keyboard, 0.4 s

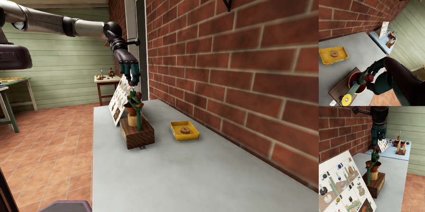R -117 85 605, 0 100 0, 61 0 -79, 22, tips 15 27 124, 24 64 126, 7 64 125, -10 43 56, -22 41 51. Base. Camera 348, 0 31 95, 100 2 0

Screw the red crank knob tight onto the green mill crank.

> f6 s2 x15
